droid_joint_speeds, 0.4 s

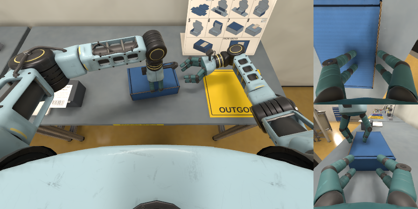R joints 37 27 -29 54 107 -92 -9, 505 -137 906, -17 92 -34, 98 18 0, 50, tips 19 -33 131, 19 33 131, -19 33 131, -19 -33 131. L joints 71 18 -87 92 70 -88 85, 444 9 905, 3 0 -100, -98 -18 -3, 45, tips 19 33 131, 19 -28 131, -19 -27 131, -19 33 131. Torso joints 743. Base. Head 0 66. Camera 114 -1 1419, 40 0 -91, 0 -100 0

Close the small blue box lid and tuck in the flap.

[0.00, 0.00, 0.00, 0.00, 0.00, 0.00, 0.00, 0.55, 0.000, 0.000, 0.000, 0.000, 0.000, 0.000, 0.000, 0.000, 0.000, 0.000, 0.000, 0.000, 0.02, 0.01, 0.01, 0.03, 0.00, -0.02, 0.02, 0.67, 0.000, -0.017, 0.000, 0.000, 0.010, 0.001, 0.000, 0.014, 0.000, 0.000, -0.015, 0.000, 0.000, 0.000, 0.000, 0.000, 0.00, 0.00]
